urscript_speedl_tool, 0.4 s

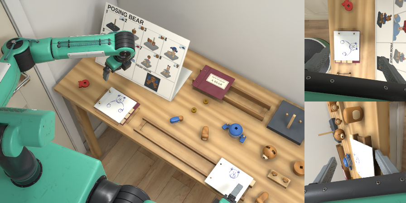R 244 1466 468, 56 42 71, -26 91 -34, 85. L -195 1292 931, -25 95 17, 71 6 70, 110. Base. Camera 1522, -4 86 52, 100 4 0

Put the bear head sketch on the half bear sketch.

speedl(in_tool([0.002, -0.008, 0.024, 0.00, 0.00, 0.00]), a=5) # right
rq_move(58) # right
speedl(in_tool([0.000, 0.000, 0.000, 0.00, 0.00, 0.00]), a=5) # left
rq_move(0) # left
set_base([0.000, 0.000, 0.000])
